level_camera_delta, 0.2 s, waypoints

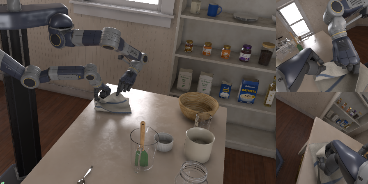R -148 885 1482, -5 100 -7, 56 9 82, 0, tips 18 38 106, 19 51 108, 6 45 62, -10 43 56, -22 42 51. L -46 811 1452, -33 92 -21, 23 29 93, 0, tips 15 -40 125, 17 -52 126, 6 -45 63, -10 -43 56, -22 -42 51. Camera 904, 4 48 88, 100 -7 0

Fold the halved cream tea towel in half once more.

R500500501501501499501t503523484i505479483m500500501r500500500l500500500 L500500500500500500500t506457474i509543470m500500500r500500500l501501500
